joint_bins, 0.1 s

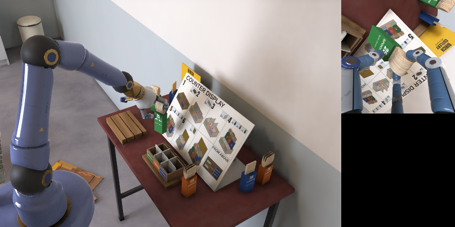R joints -29 20 -21 117 4 4 2, 612 79 1008, 65 2 -76, 75 10 65, 48, tips 0 -39 147, 26 11 150, -27 11 150. Torso joints 536. Base. Camera -109 -731 1812, 55 57 -61, 72 -69 1

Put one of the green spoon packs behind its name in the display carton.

105 129 102 138 132 120 137 61 128 128 128 128 128 128 128 128 128 128 128 128 128
